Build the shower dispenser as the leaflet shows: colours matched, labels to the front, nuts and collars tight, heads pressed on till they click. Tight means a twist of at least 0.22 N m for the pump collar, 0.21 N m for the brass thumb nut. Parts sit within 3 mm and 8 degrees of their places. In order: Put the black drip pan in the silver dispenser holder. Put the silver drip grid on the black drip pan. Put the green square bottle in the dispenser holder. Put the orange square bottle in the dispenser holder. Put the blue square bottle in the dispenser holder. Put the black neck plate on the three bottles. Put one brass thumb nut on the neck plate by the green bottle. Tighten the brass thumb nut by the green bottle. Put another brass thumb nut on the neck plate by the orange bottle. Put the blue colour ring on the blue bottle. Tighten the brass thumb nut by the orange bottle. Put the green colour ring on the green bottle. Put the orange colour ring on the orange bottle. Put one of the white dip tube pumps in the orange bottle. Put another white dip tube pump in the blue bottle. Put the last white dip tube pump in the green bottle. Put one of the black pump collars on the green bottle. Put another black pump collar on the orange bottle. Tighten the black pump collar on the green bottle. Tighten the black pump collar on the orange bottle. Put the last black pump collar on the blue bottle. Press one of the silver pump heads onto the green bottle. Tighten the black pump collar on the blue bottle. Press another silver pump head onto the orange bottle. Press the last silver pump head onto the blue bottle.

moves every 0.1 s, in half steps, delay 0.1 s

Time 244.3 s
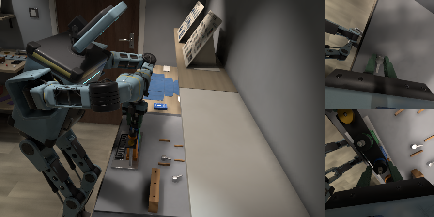C528 R481667524501600499599499488047e460596451 L473702584497599513598500519023e490627649

R500500500500388500500
R500500500500388500500
R500500500500388500500e501508497
R500500500498388501500
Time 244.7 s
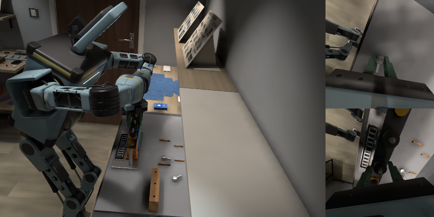C528 R481667524501600500574499567047e461599450 L473702584497599513598500519023e490627649

R500500500498388501500
R500500500500396500460
R500500500500436500460
R500500500500478500460
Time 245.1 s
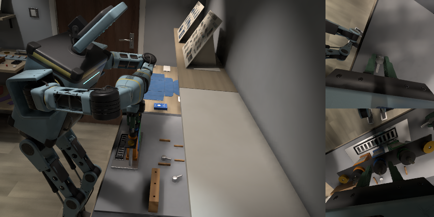C528 R481667524501600500505500600036e461602450 L473702584497599513598500519023e490627649

R501500502500496500490
R500500500500500500490
R500500500500500500490
hold
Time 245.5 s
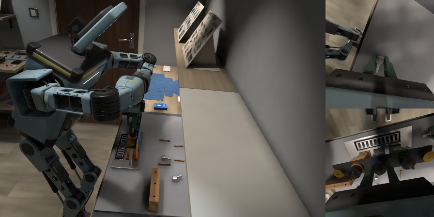C528 R481667524501600499501501600034e461602450 L473702584497599513598500519023e490627649

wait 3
R500500500500548500500e498488501
R500500500500596500500
R500500500500612500500
R500500500500612500500e499484506
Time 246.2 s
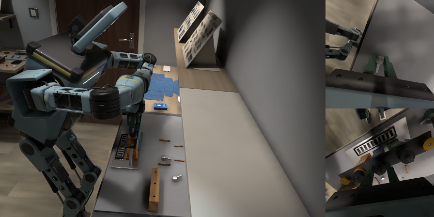C528 R481667524500600499545500589034e461600450 L473702584497599513598500519023e490627649

R500500500500612500500
R500500500499612498500
R500500500499612498500
R500500500499612498500e498482504
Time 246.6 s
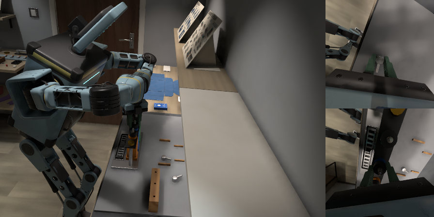C528 R481667524500600499597500524034e461597451 L473702584497599513598500519023e490627649

R501500497501612497500
R501500497499612498500e497480502
R501500497499614498500
R499500498499614498500
